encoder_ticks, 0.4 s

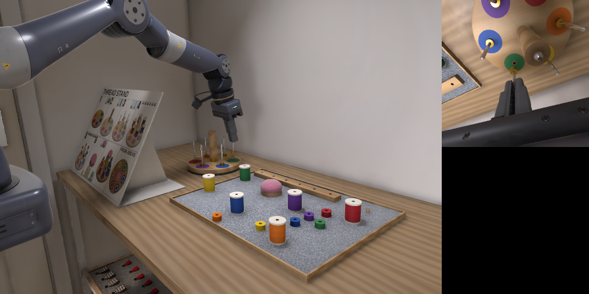R joints -4 76 32 -5 62 26, 761 34 96, 20 -7 -98, 34 94 0, 4. Torso joints 589. Base. Camera -19 -650 333, 70 67 -25, 68 -73 -5
1999,2908,2408,1986,2750,2345,4,589,0,0,2048

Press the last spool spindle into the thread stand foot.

1996,2921,2400,1985,2744,2349,0,589,0,0,2048
